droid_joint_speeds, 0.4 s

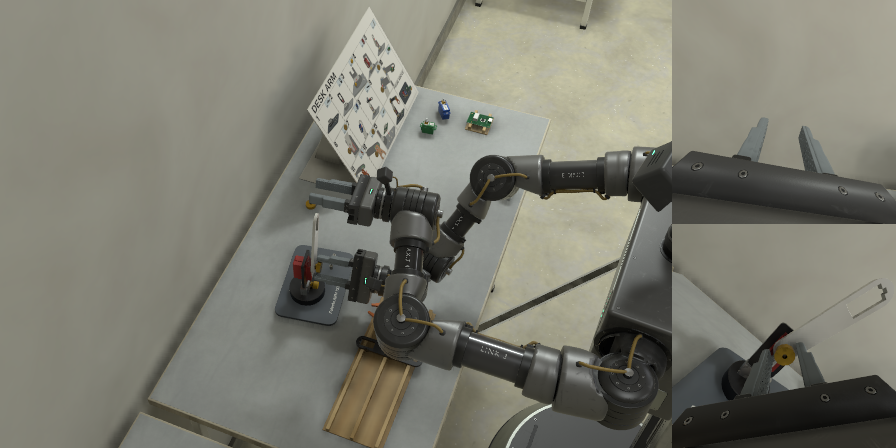R joints 79 -7 -135 64 33 -67 -131, 732 81 116, 98 20 3, 9 -57 81, 34. L joints 89 10 -75 91 -66 -94 -53, 726 76 380, 98 20 4, 21 -95 -25, 44. Torso joints 691. Base. Camera 176 1032 1657, 30 -55 -78, -90 -43 -3

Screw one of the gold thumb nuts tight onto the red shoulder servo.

[0.16, -0.09, -0.18, 0.06, -0.44, -0.11, -0.42, 1.00, 0.01, 0.00, -0.01, -0.01, 0.00, 0.01, 0.01, 0.60, 0.000, 0.000, 0.000, 0.000]
